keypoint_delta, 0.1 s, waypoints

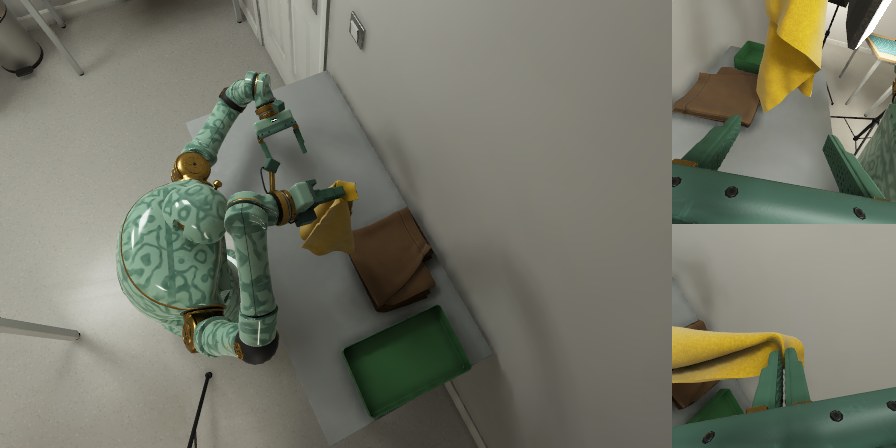R 53 822 354, 83 38 41, 40 -92 4, 5. L -72 1101 587, 41 47 -78, -89 1 -46, 90. Base. Camera 2224, 6 94 33, 100 -6 0

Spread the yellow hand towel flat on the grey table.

R500500500499503500503495500 L500500500500501501500501501 B500500500
